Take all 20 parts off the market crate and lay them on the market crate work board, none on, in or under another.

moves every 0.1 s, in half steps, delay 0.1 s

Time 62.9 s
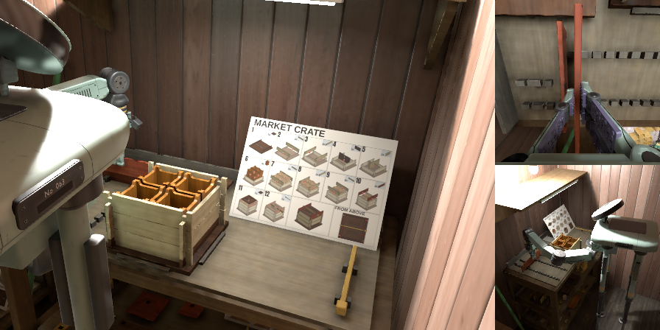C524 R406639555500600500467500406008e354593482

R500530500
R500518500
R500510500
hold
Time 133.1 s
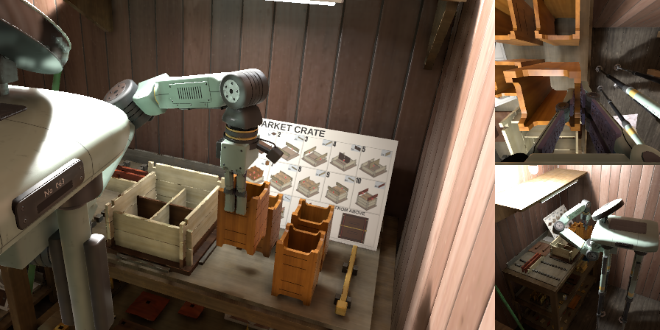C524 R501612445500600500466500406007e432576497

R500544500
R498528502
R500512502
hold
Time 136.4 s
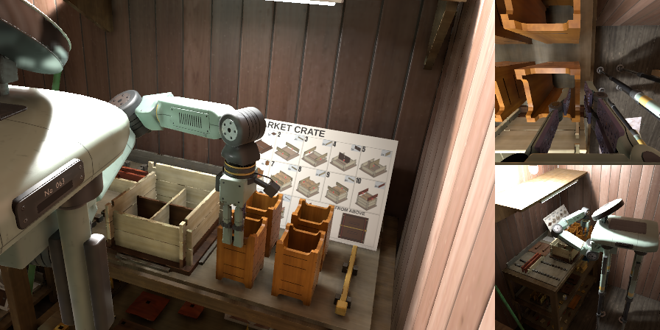C524 R500628445500600500465500406023e431583500

R481452528
R473462543
R463472560
R455480571e437526519
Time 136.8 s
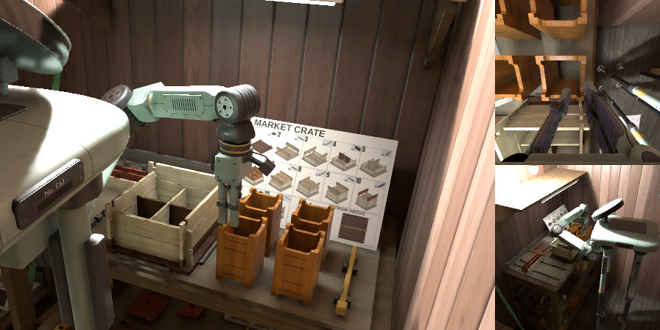C524 R497618451500600500465500406023e426581500

R450482579
R450482581e421510507
R450484585e414496496
R450486585e418498492
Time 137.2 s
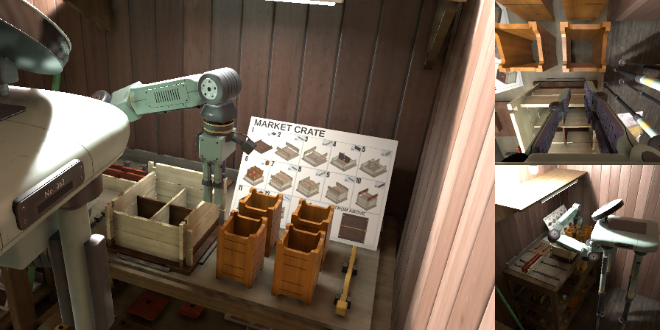C524 R487614466500600500465500406023e411585503

R454492585e423492487
R457494588e431498488
R460496586e440496483
R461500588e444494481
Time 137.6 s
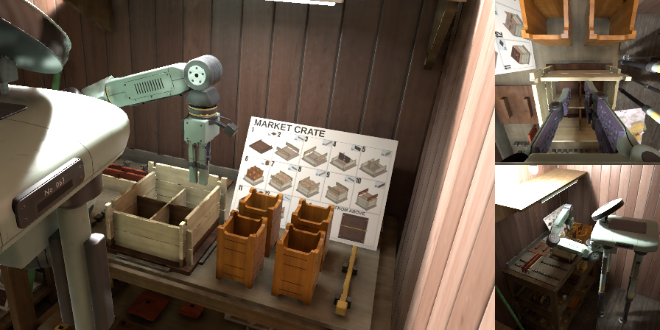C524 R477612484500600500465500406023e395585501

R461502588e455502487
R464504582e466512496
R470510569e471504493
R476512553e472490485
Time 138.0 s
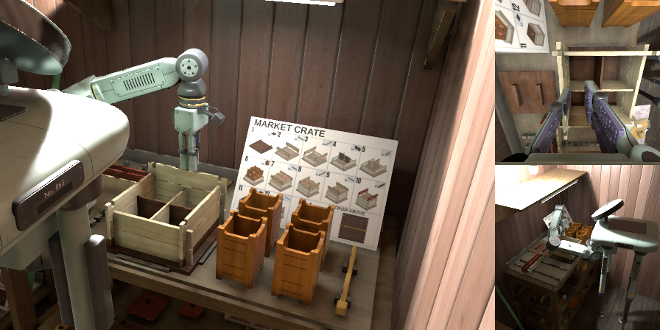C524 R468612502500600500465500406023e385586498

R484516530e479494487
R492518517e488502497
R499516506
R500510502
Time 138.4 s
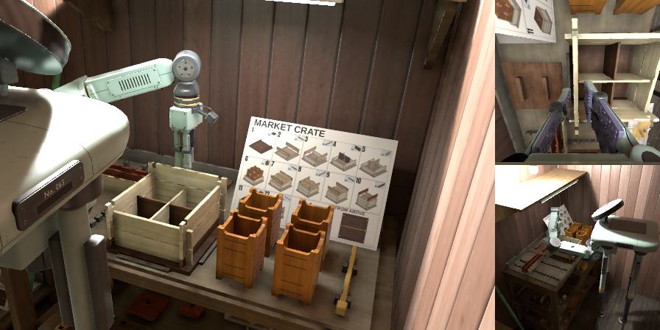C524 R465616510500600500465500406023e381585497

hold
R500502500
hold
hold
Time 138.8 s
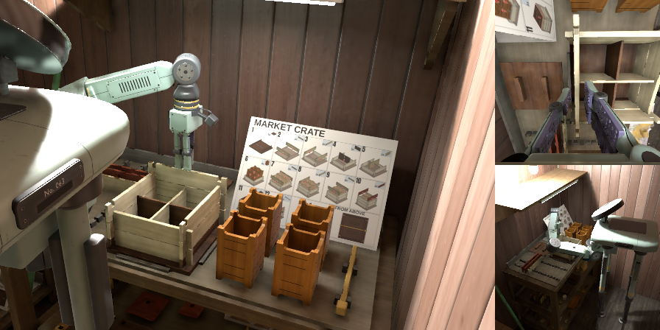C524 R465617511500600500465500406023e381586497

R500504500
R500510500500498500503
R500518500
R500524500500498498497
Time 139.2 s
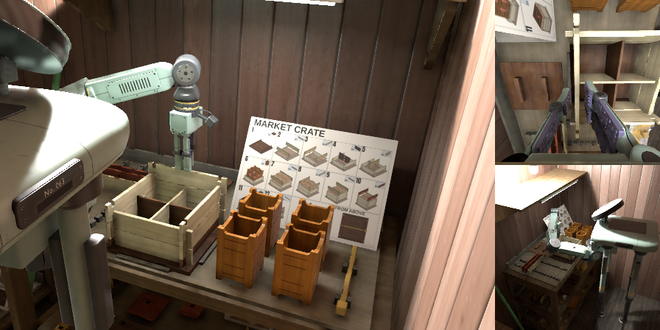C524 R465618511500600500466500406024e380586497

R500526500
R500524502
R500520500
R500514500
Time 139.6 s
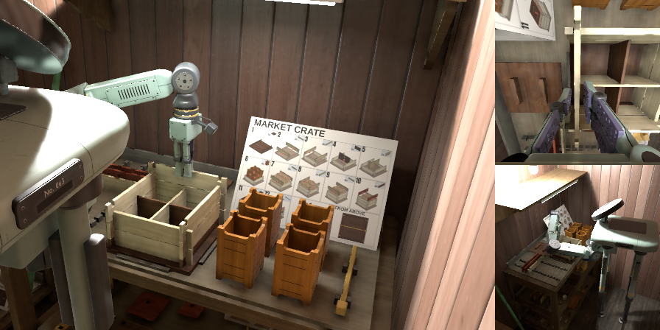C524 R465623511500600500467500406021e379589497

R500508500
hold
hold
hold
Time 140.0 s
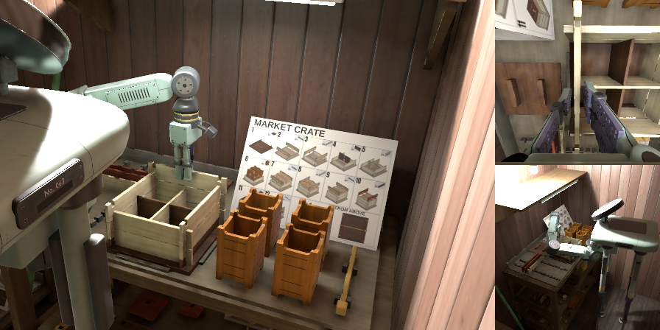C524 R465625511500600500467500406021e379590498

R500500500500500500479
hold
hold
hold
hold
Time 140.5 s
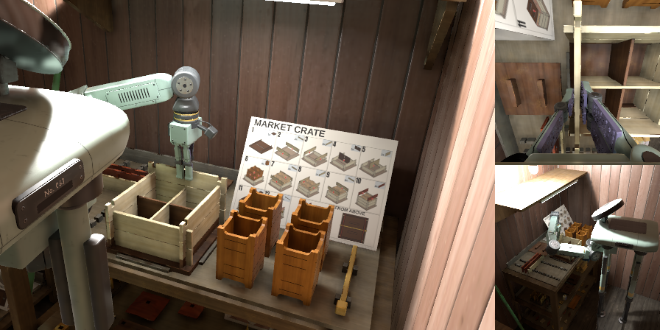C524 R465625511501600500467501406009e379590498

hold
hold
hold
hold
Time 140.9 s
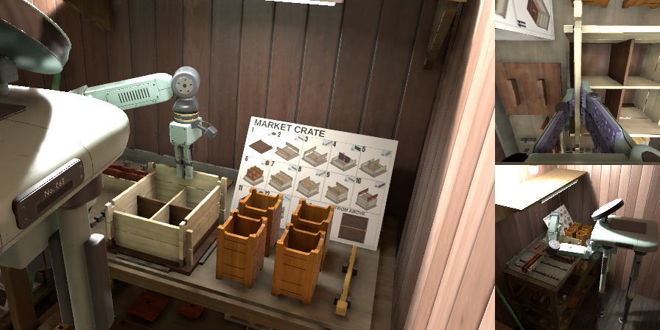C524 R465625511501600500467500406008e379590498

hold
R500496500
R500492500
R500488500
R500486500
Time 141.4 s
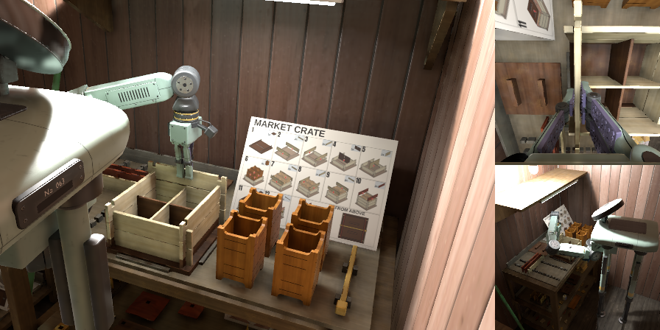C524 R465624511500600500467500406008e379589497

R500484500
R500482500
R500482500500500502500
R500484500
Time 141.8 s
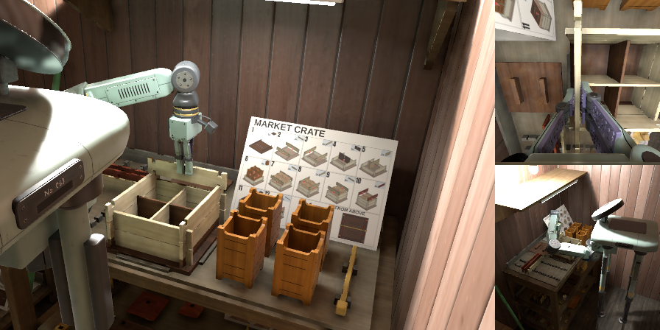C524 R465621511501600500467500406008e379588497

R500486500
R500490500
R500494500
hold
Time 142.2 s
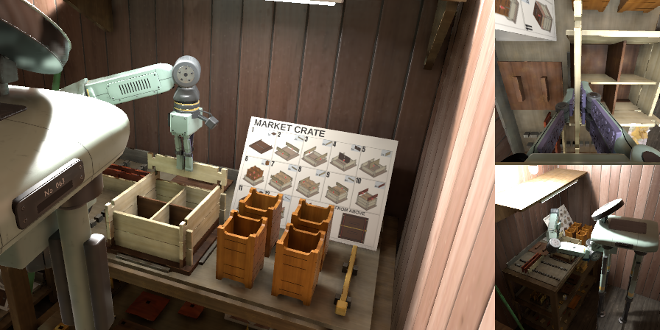C524 R465618511500600500467500406008e380586497

hold
hold
R500496500
R498490500
R492484503
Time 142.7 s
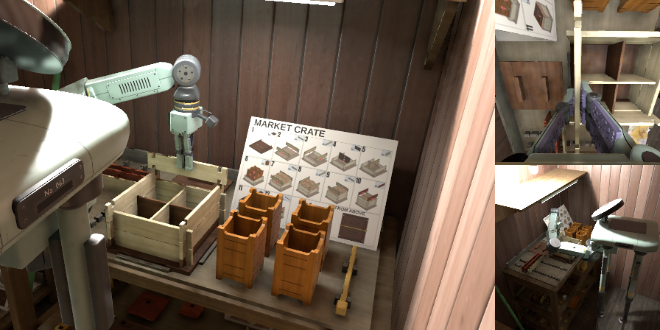C524 R465617511500600500467500406008e381586497

R481480510
R462480518
R443486525
R423492535e442490465
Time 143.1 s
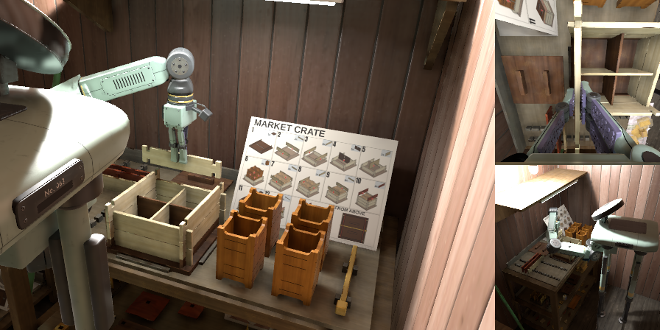C524 R459614513500600500467500406008e378585495

R412496542e434490458
R406498543e438506462
R407502541e442504461
R404502543e445492453
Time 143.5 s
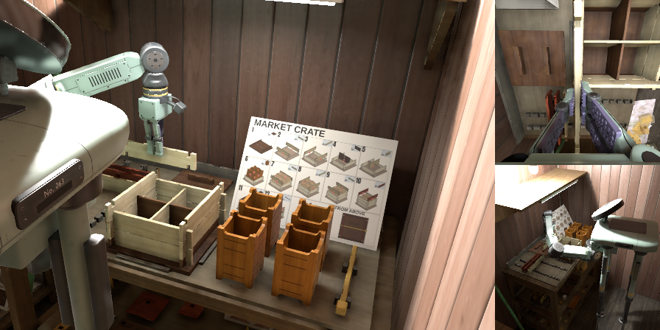C524 R441613522500600500467500406008e366585488

R402500543e451498458
R406506543e458510467
R406512545e462498461
R412522544e468498464
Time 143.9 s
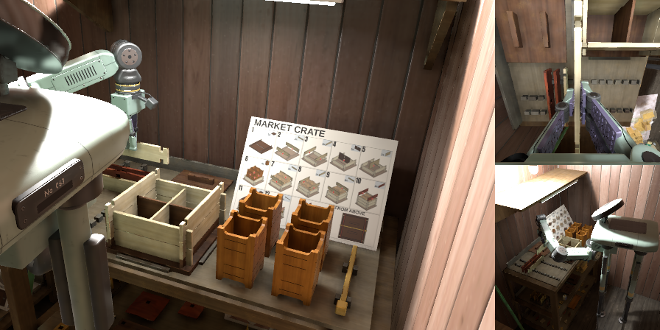C524 R421614531500600500466500406008e355586480

R423534539e471514476
R435554535
R450568528
R468578516e477534491
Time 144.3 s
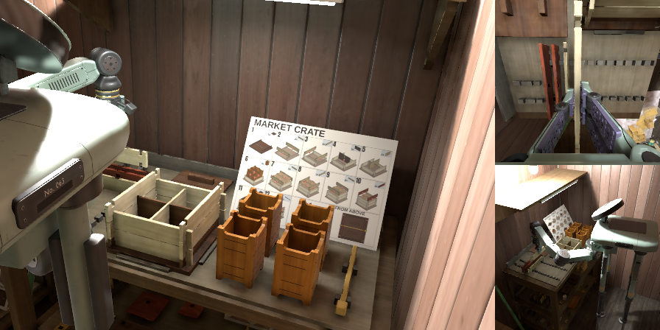C524 R405623538500600500467500406008e348589474

R481582510500500500500e482514484
R491574505e486508486
R496562502
R498544500
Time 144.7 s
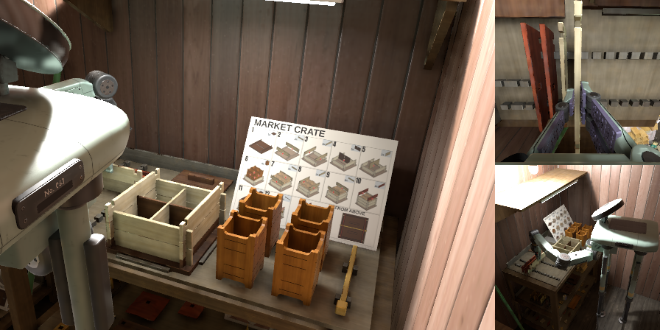C524 R401639540500600500467500406008e345593472

R498536500
R500520500
R500512500
hold
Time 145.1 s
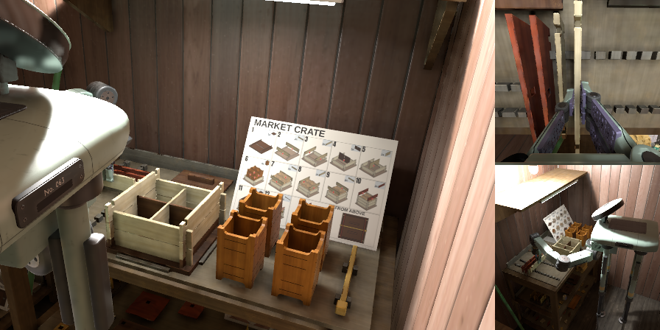C524 R401645540500600500467500406008e343597472

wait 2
R500500500
R500502500
R500506500
R500508500
R500510500
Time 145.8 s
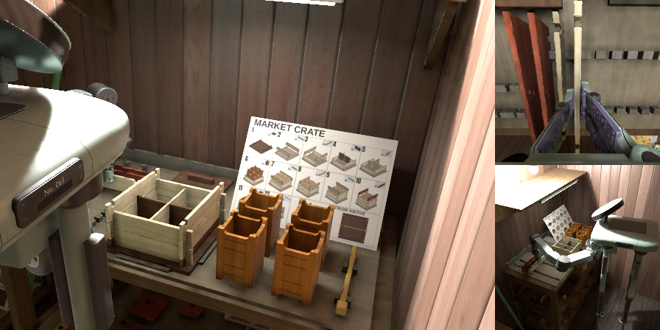C524 R401646540500600500467500406008e343597472

R500510500
R500510500
R500510500
R500510500
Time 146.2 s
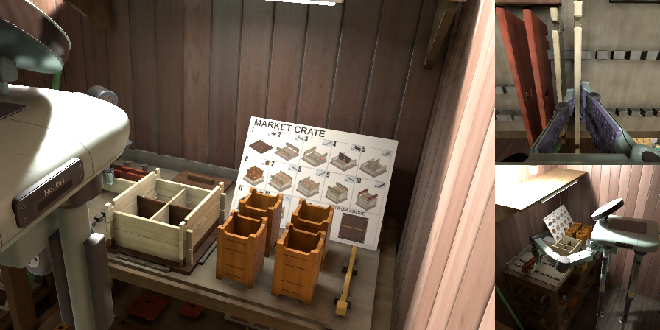C524 R401649540500600500467500406008e343599472

R500512500
R500510500
R500506500
hold
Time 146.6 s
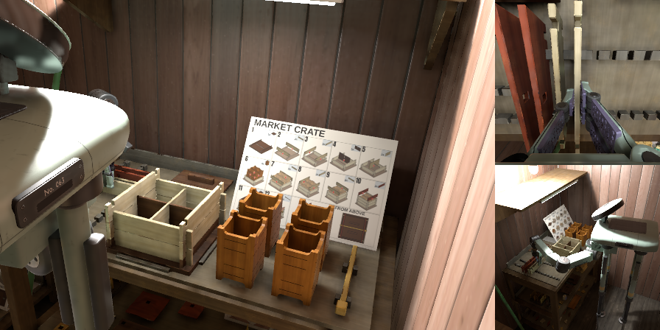C524 R401651540500600500467500406008e342600472

hold
R500502500500500500514
R500500500500500500509
R500500498
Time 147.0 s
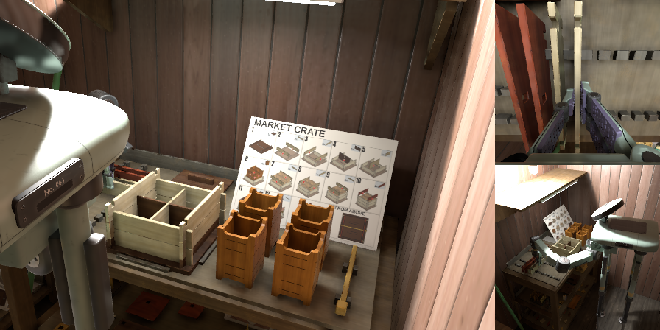C524 R401651540500600500467500406011e342600472

hold
R500500500
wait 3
R500494500
R500486500
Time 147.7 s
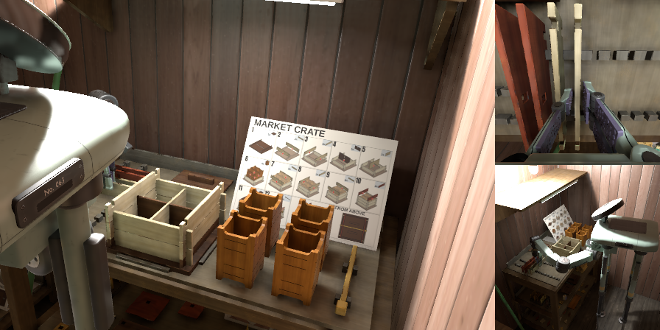C524 R401651540500600500467500406017e342600472

R500472500
R502460498500502500500
R507452493500508500500
R510448485500514500505
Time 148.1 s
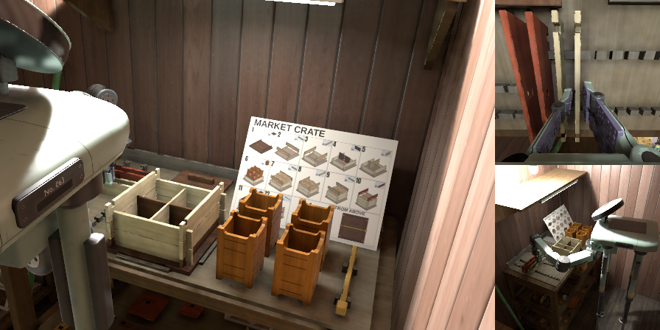C524 R401646540500600500466500406017e343597472

R515448476500522500500
R520452470500528500500
R524454465500532500500
R527454463500534500500
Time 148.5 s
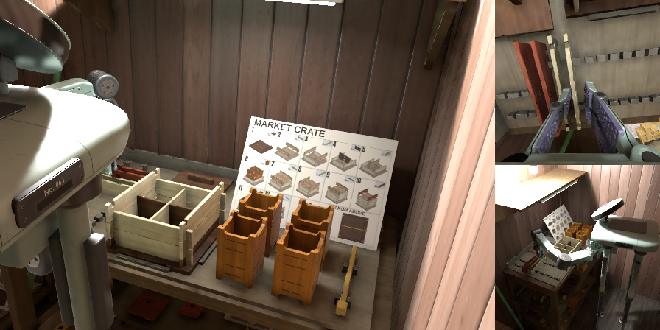C524 R404635536500600500453500412022e344593471

R527454461498536500500
R527456461498538500500
R527464463498536500503
R527470463500536500503
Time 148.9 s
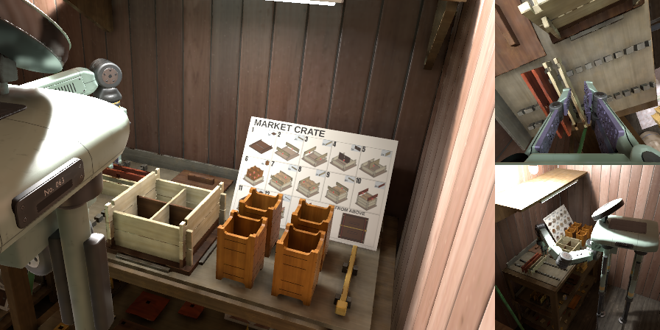C524 R410626528500600500432500427022e344590470

R524480465500536500503
R524488465498536500496
R524492465498536500500e505488495
R526496465500536500500e504474486
